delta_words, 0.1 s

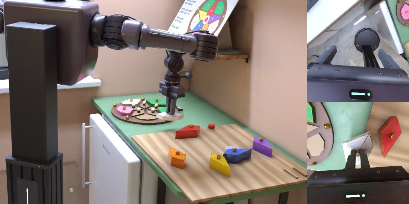R 105 660 1863, 0 100 -1, 66 0 -75, 11. L -458 339 2001, 0 100 0, 96 0 -27, 110. Base. Camera 755, 2 32 95, 100 -5 0

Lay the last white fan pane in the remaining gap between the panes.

R left 31 up 2 away 43 tipaway 0 close 11 L right 0 tipaway 0 B500500500
